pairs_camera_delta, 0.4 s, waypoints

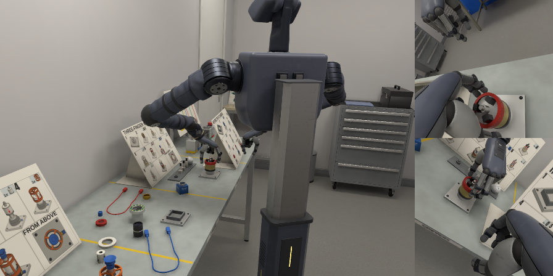R 217 74 1679, -3 96 27, -95 -11 29, 16, tips 15 25 124, 15 69 126, 7 43 74, -10 40 66, -21 39 60. L 13 117 1671, -3 97 26, -96 4 -28, 70, tips 16 -5 125, 24 -89 126, 6 -89 126, -10 -41 62, -22 -40 55. Base. Camera 632, 2 -96 -26

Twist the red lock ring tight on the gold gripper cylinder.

R: position x=+1 y=+0 z=+1 thumb thumb_x=+0 thumb_y=+1 thumb_z=+0 index index_x=+0 index_y=-1 index_z=-1 middle middle_x=+0 middle_y=+0 middle_z=+0 ring ring_x=+0 ring_y=+0 ring_z=+0 little little_x=+1 little_y=+0 little_z=-1 | L: position x=+2 y=+0 z=+0 rotation rx=+1.0 ry=-35.9 rz=-10.1 thumb thumb_x=+0 thumb_y=+0 thumb_z=+0 index index_x=+0 index_y=+0 index_z=+0 middle middle_x=+0 middle_y=-1 middle_z=+0 ring ring_x=+0 ring_y=+0 ring_z=+4 little little_x=+0 little_y=+0 little_z=+3 | base forward=+0 left=+0 turn_left=+0.0
